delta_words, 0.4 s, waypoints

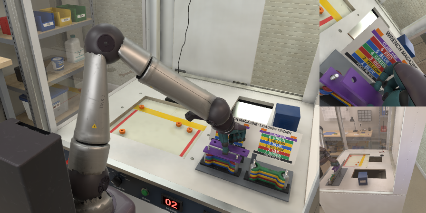R 246 593 763, 20 98 -8, 50 -3 87, 15, tips 17 26 107, 17 66 108, 6 45 63, -10 43 56, -22 41 50. Base. Camera 693, 0 49 87, 100 -1 0

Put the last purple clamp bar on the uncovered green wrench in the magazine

R right 97 down 3 near 48 ccw 1 close 15t500509496i502490496m500500500r500500500l501500501
